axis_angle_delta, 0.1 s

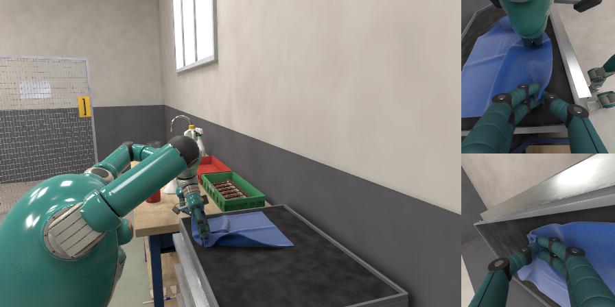R 419 -35 987, 13 -65 -75, 28 75 -60, 0, tips 0 -7 146, 12 7 148, -12 7 145. L 424 142 994, 16 -69 -70, -94 12 -32, 0, tips 0 6 145, 12 -4 147, -12 -1 147. Camera 203 -1064 1469, 28 94 -19, 96 -29 -2

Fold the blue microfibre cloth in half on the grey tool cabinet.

right position: 0.0 0.0 0.0; thumb: 0.0 2.5 -1.4; index: 0.0 -2.2 -1.1; middle: 0.0 -1.6 -0.7
left position: 0.0 0.0 0.0; thumb: 0.0 -2.2 -1.2; index: 0.0 1.9 -0.9; middle: 0.0 1.9 -1.0
